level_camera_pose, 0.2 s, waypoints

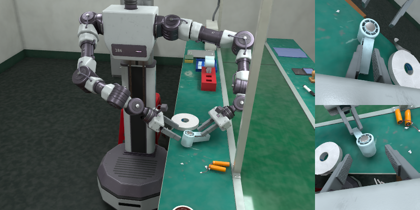R 92 740 1099, 82 57 3, 4 0 -100, 84. L 196 765 1129, -81 54 -24, -37 -13 92, 24. Camera 1562, 0 48 88, 100 -1 0
R523685525582557503504500400084 L549691532419554476463487592024

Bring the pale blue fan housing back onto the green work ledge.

R528687525582557501504497400074 L549692532419554476463487592000
